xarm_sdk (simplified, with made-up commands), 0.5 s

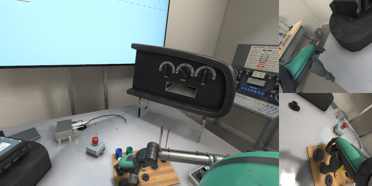R 414 -297 810, 0 -1 -100, 95 32 -1, 39, tips 15 10 115, 16 84 116, 6 44 74, -10 40 66, -21 39 59. L 450 280 888, -1 0 -100, -82 -57 1, 96, tips 15 12 123, 21 -106 124, 4 -106 125, -13 -107 122, -28 -104 102. Base. Head -42 18. Camera 108 -63 1379, 68 -64 -37, -67 -74 6
right.set_servo_cartesian([414.4, -297.1, 809.5, -179.7, 0.2, 108.4])
right.set_gripper_position(345)
right.move_thumb(14.5, 10.0, 114.9)
right.move_index(15.5, 84.0, 115.7)
right.move_middle(6.1, 43.9, 74.2)
right.move_ring(-10.0, 40.4, 65.5)
right.move_little(-21.5, 39.0, 59.4)
left.set_servo_cartesian([449.6, 279.8, 888.0, 179.5, 0.5, -55.1])
left.set_gripper_position(850)
left.move_thumb(15.1, 12.0, 123.1)
left.move_index(21.1, -105.7, 124.2)
left.move_middle(4.0, -106.2, 125.3)
left.move_ring(-12.5, -106.9, 121.5)
left.move_little(-28.1, -104.4, 102.2)
base.move(0.0, 0.0, 0.0)
head.move(-41.9, 18.0)

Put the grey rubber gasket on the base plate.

right.set_servo_cartesian([409.7, -286.4, 774.6, -179.7, 0.2, 108.4])
right.set_gripper_position(346)
right.move_thumb(14.5, 9.8, 114.9)
right.move_index(15.5, 84.1, 115.7)
right.move_middle(6.1, 44.0, 74.2)
right.move_ring(-10.0, 40.4, 65.7)
right.move_little(-21.2, 39.0, 59.1)
left.set_servo_cartesian([449.7, 280.1, 887.9, 179.5, 0.5, -55.1])
